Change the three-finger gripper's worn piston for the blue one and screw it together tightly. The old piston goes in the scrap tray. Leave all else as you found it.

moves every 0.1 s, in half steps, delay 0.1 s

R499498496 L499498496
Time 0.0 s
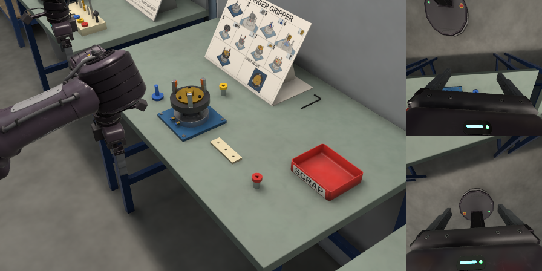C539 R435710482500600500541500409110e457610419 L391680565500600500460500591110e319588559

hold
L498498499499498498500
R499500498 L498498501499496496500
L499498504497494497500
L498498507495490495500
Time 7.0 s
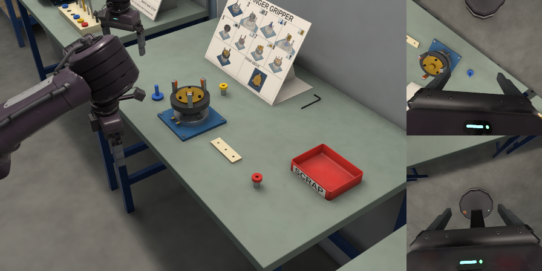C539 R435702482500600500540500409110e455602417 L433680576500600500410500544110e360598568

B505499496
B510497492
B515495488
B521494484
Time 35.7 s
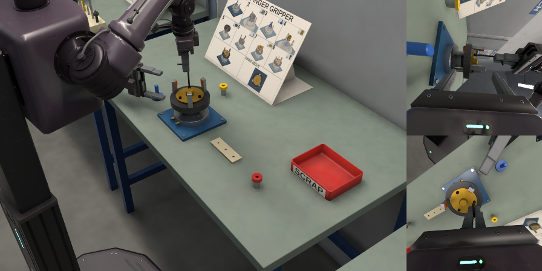C539 R479699575500600500464500593005e486591508 L458716579589500454500400500085e349654618

R505500495500384500500
R505500495500384500500e497498503
R505500496502386499500
R505500496502384499500e496498501
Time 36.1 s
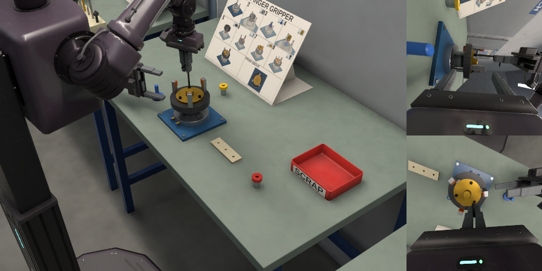C539 R480699575500600499405500532005e484589508 L458716579589500454500400500085e349654618

R506500498502384499500e500502500
R506500500502384501500e502504501
R507500502502384501500e507510502
R505500503502384499500e509512504
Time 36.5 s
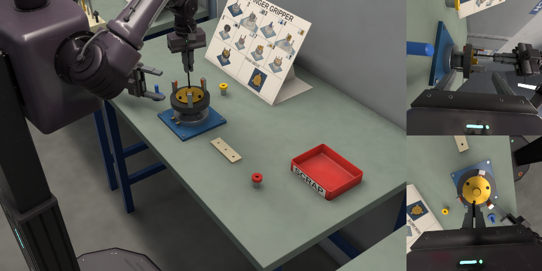C539 R481699575500600499415500447005e484589508 L458716579589500454500400500085e349654618

R503500503502384499500e510514505
R501500504501384502500e508514506
R499500504501384502500e509516504
R499498504502392501500
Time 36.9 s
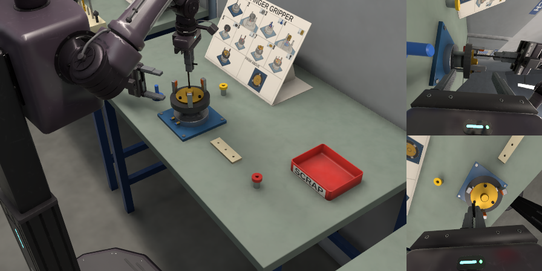C539 R482699576500600499487499401005e486591509 L458716579589500454500400500085e349654618

R499492502502432501500
R498488499502484499500
R499488496500546500500
R500494492500594500500
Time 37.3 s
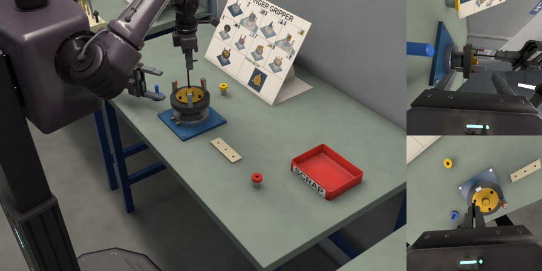C539 R481698577500600500502500400005e485590508 L458716579589500454500400500085e349654618

R499498490500612500500
R499500490500616500500
R497500490500616500500
R496498493500616500500
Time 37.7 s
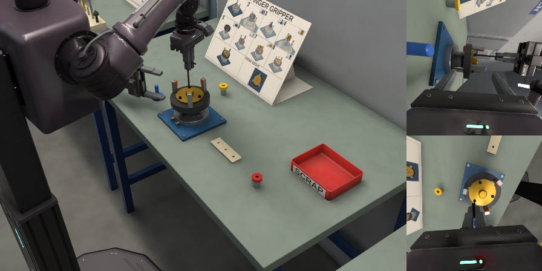C539 R481698575500600500425500434005e492597506 L458716579589500454500400500085e349654618

R495498495500616500500
R493500496500616500500e515528502
R493500496500616500500
R493498496500616500500e507522504
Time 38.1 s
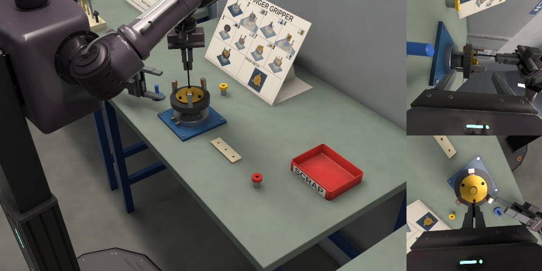C539 R480698575500600500401500517005e496603506 L458716579589500454500400500085e349654618

R495498497500616500500
R494498500500616500500e498510509
R496500501500616500500e491496511
R497498503500616500500e493500510
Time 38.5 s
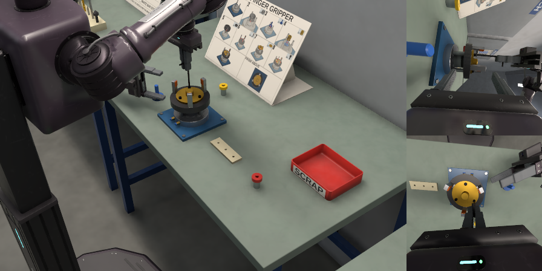C539 R479698575500600500450500587005e496605506 L458716579589500454500400500085e349654618

R497498503500616500500e495502510
R499498502500616500500e495504510
R501498502500616500500e496504507
R502500501500616500500e494502508
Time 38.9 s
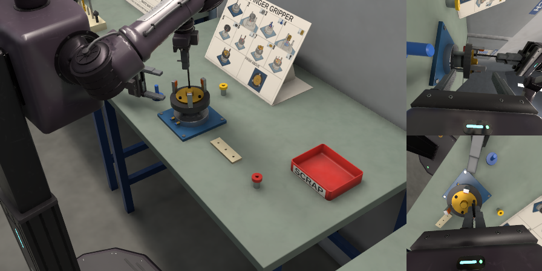C539 R479698577500600500535500594005e496605507 L458716579589500454500400500085e349654618

R504500501500618500500e496504507
R504498501500618500500e496502507
R504498499500616500500e499506504
R504498499500616500500e499506504
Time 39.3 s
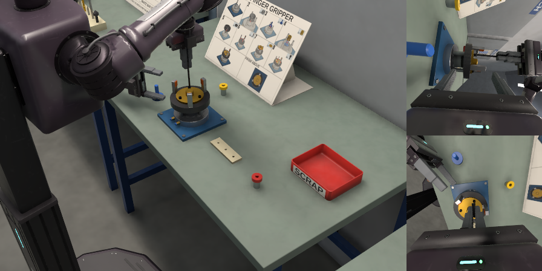C539 R480698578500600500595500531005e496605508 L458716579589500454500400500085e349654618

R505500496500616500500e499502502
R505500496500608500500e499500502
R503500495500566500500
R501502496500524500500
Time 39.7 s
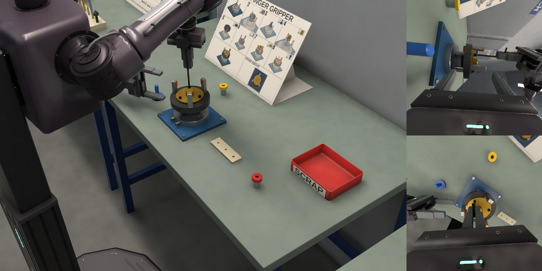C539 R481698578500600500592500461005e496606508 L458716579589500454500400500085e349654618

R499506496
R499508498
hold
R499502496
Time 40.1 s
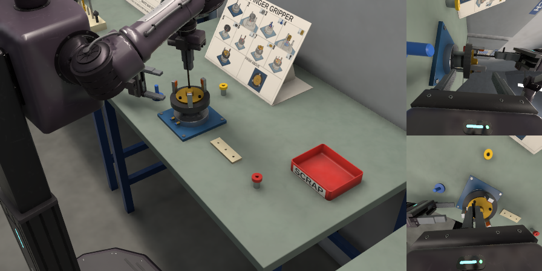C539 R481699578500600499591499459005e496607508 L458716579589500454500400500085e349654618

R499500496
hold
R499500496501492502500
R497500497501450502500
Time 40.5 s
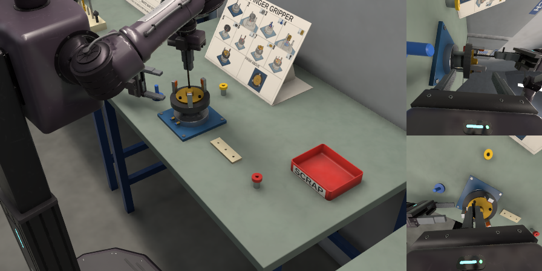C539 R481699578500600500592500461005e496607508 L458716579589500454500400500085e349654618

R495500497500406500500e483476505
R493500496502388499500
R493500496502384499500
R495500495500384500500e477470507
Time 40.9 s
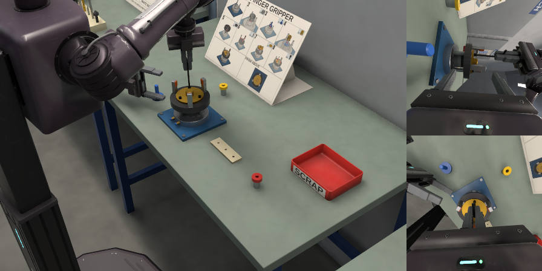C539 R479699577500600500593500538005e493601508 L458716579589500454500400500085e349654618

R496500493500384500500
R496500493500384500500
R498500492500384500500e474472505
R500500492502384499500e472470504
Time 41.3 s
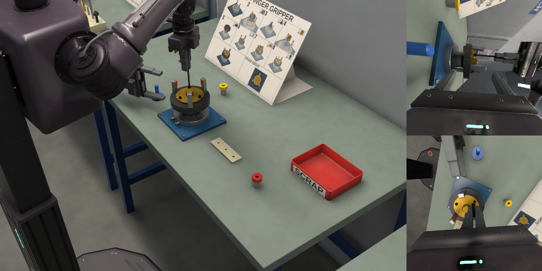C539 R479699577500600499530501596005e488594509 L458716579589500454500400500085e349654618

R500500492502384499500e485484500
R502500491501384498500e492494502
R504500493502384499500e492494502
R505500495500384500500e496496501
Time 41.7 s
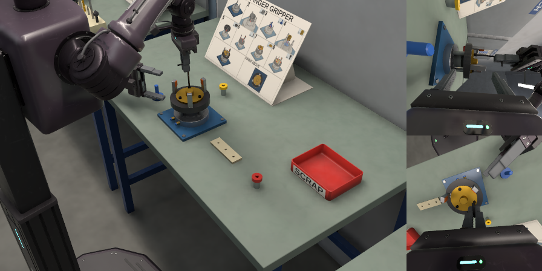C539 R479699575500600500445500583005e485590508 L458716579589500454500400500085e349654618

R505500495502384499500e501502502
R505500496502384499500e496498501
R506500498502384499500e497498503
R506500498502384499500e497500503 L499498498
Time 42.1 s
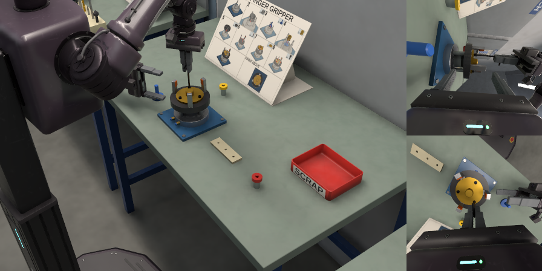C539 R480699574500600499401500510005e484589508 L458716579589500454500400500085e349654618

R506500500502384499500e499502502
R505500503502384499500e505508503
R505500503502384501500e507510504
R503500503501384502500e509512504
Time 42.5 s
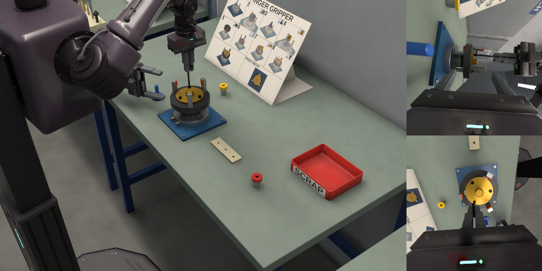C539 R481699575500600499429500429005e484589508 L458716579589500454500400500085e349654618

R501500504502384501500e507514504
R499500504502384501500e500508506
R499498504502392501500
R499492502500432500500
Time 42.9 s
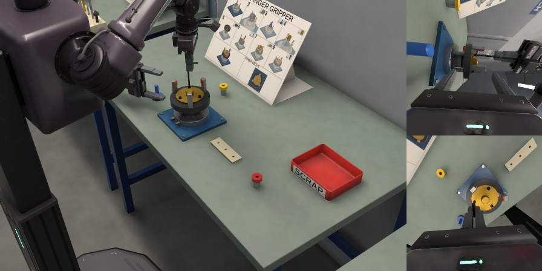C539 R482699576500600500507500400005e484589509 L458716579589500454500400500085e349654618

R498488499500484500500
R498488494502546499500
R500494492502594499500
R499498490500612500500
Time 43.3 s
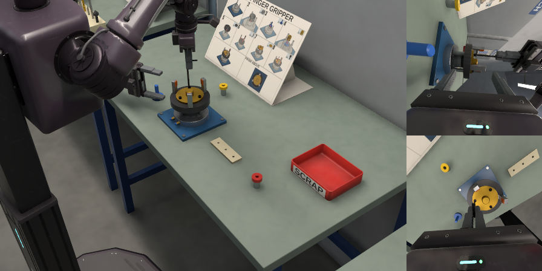C539 R481697576500600500481500402005e486590507 L458716579589500454500400500085e349654618

R500500492500616500500
R498500492500616500500
R494498493500616500500
R494498493500616500500
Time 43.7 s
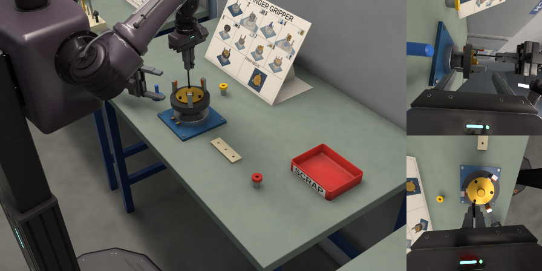C539 R481697575500600500412500452005e492597506 L458716579589500454500400500085e349654618

R494498493500616500500
R495500495500616500500e513524502
R495500497500616500500
R494498500500616500500e508524506
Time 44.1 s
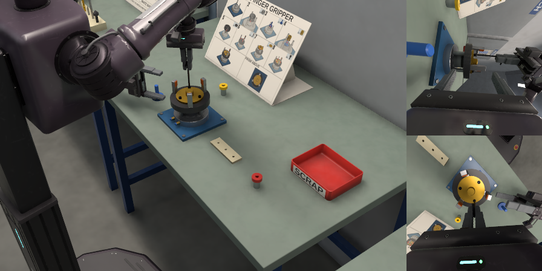C539 R480697575500600500407500538005e496603506 L458716579589500454500400500085e349654618

R494498500500616500500e504520507
R494500502500616500500e498510509
R496500501500616500500e494502508
R498498501500616500500e496504507
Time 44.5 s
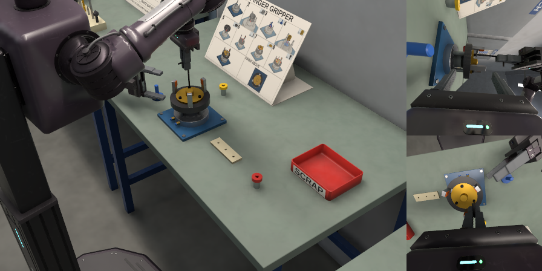C539 R479698576500600500470500596005e496605506 L458716579589500454500400500085e349654618

R499498502500616500500e494502508
R501498504500618500500e495504510
R502498501500618500500e495502510
R502498501500616500500e494498508
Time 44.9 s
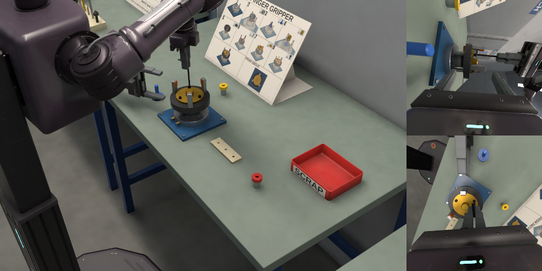C539 R479697577500600500556500583005e496605507 L458716579589500454500400500085e349654618

R504500501500616500500e496504507
R504500499500616500500e495502505
R504498499500616500500e497504505
R505498496500616500500e501504502
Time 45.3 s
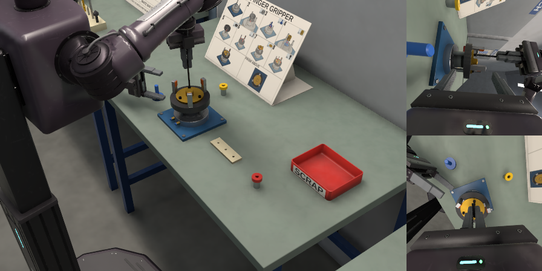C539 R480697578500600500600500510005e495605508 L458716579589500454500400500085e349654618

R505500495500608500500
R503502495500566500500
R501502498500524500500
R501504498
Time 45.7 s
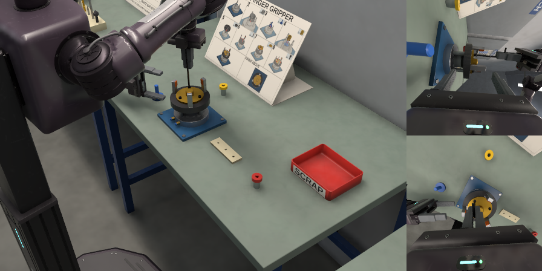C539 R481698578500600500591500459005e497608508 L458716579589500454500400500085e349654618

R499508496
R499506496
hold
hold
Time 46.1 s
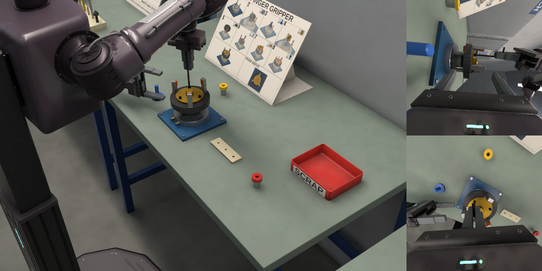C539 R481699578500600499591500459005e497608508 L458716579589500454500400500085e349654618

hold
R497500497502450499500e490484503
R495500497502402499500
R493500496500386500500
R493500496500384500500e479472508
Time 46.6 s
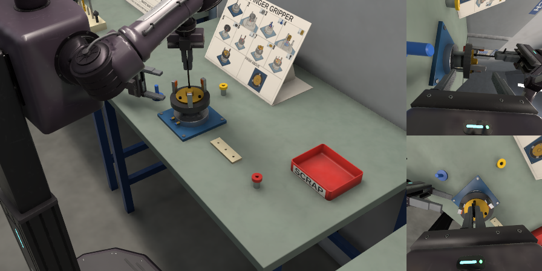C539 R480699578500600500599500516005e494604508 L458716579589500454500400500085e349654618

R495500495500382500500
R496500493500384500500
R496500493502384499500e478470502
R498500492502384499500e474466503
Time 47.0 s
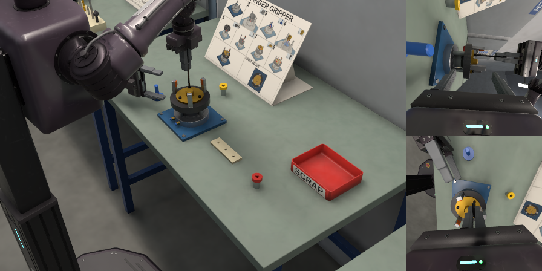C539 R479699577500600500550500587005e490597508 L458716579589500454500400500085e349654618

R500500492500384500500e472470504
R500500492499384498500e480482504
R502500491501384498500e488488501
R504500493502384499500e496494501
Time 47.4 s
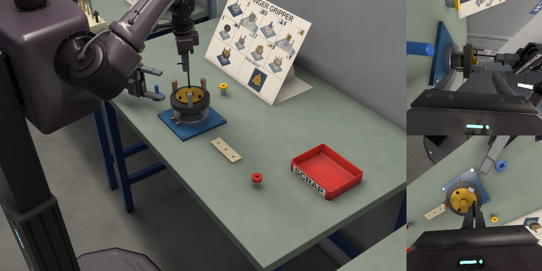C539 R479699575500600500465500594005e486591508 L458716579589500454500400500085e349654618

R505500495500384500500
R505500495502384499500e490494503
R505500496502384499500
R508500498502384499500e496498501
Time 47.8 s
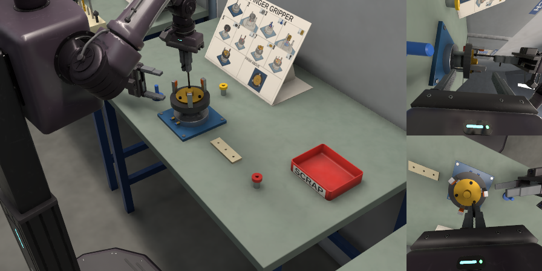C539 R480699574500600499405500532005e483589508 L458716579589500454500400500085e349654618

R506500498502384499500e505506503
R506500500502384499500e507508502
R505500503502384501500e505508503
R505500503502384501500e505510503
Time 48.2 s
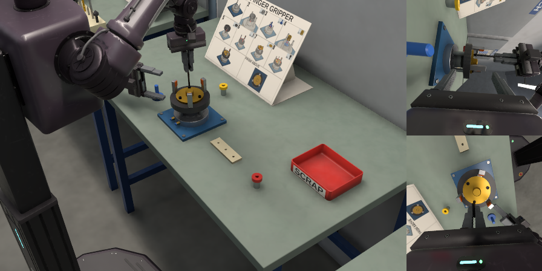C539 R481699575500600499415500447005e484589508 L458716579589500454500400500085e349654618

R503500503502384499500e507512504
R501500504502384499500e508514506
R499500504501384502500e510516505
R499498504501392502500
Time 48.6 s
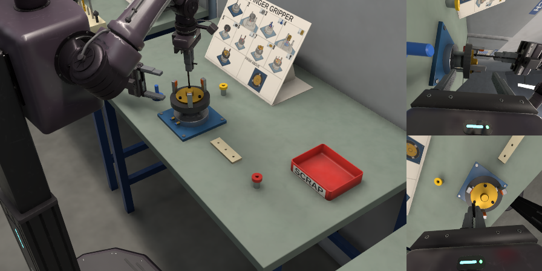C539 R482699576501600499488500401005e485591508 L458716579589500454500400500085e349654618

R499494502501434502500
R498488499502484499500
R498486494502544499500
R498492492502594501500
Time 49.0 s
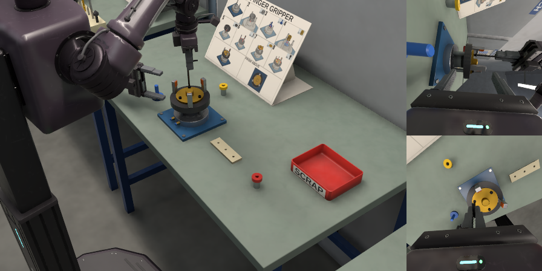C539 R481697576500600500502500400005e485590508 L458716579589500454500400500085e349654618

R501500489500614500500
R499500490500616500500
R496498493500616500500
R494498493500616500500
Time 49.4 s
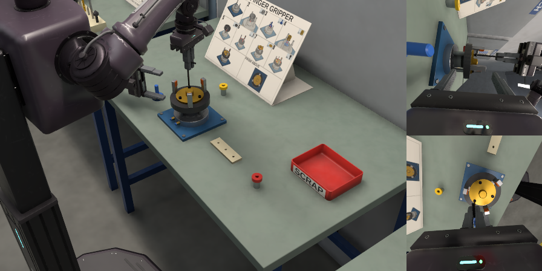C539 R481697575500600500425500434005e492596506 L458716579589500454500400500085e349654618

R494500493500616500500
R495500495500616500500
R495498495500616500500e509522504
R495498497500616500500
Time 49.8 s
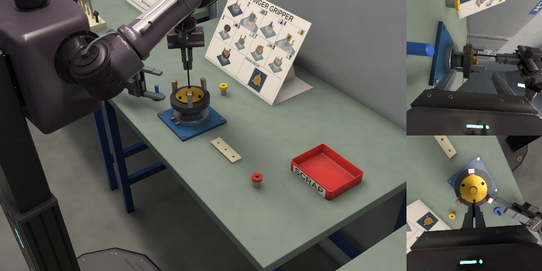C539 R480697575500600500401500516005e496602505 L458716579589500454500400500085e349654618

R493498498500616500500e506522507
R494500500500616500500e500512508
R496500501500616500500e495502510
R497498503500616500500e495502510
